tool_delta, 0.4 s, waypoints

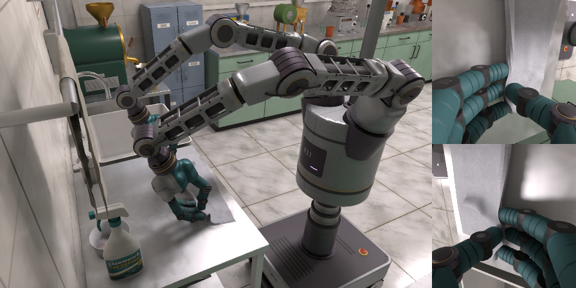R -221 780 1181, 37 91 18, -82 41 -39, 0, tips 0 -16 232, 37 4 233, 0 12 236, -37 0 233. L -74 777 838, 37 91 18, 83 -41 39, 0, tips 0 17 231, 37 -5 233, 0 -11 235, -37 -3 232. Camera 1695, 0 52 86, 100 0 0

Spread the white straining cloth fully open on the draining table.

R500513510502500500500t500507497i500501500m500492497r500501500 L500486511498500500500t500495497i500500500m500507497r500500501
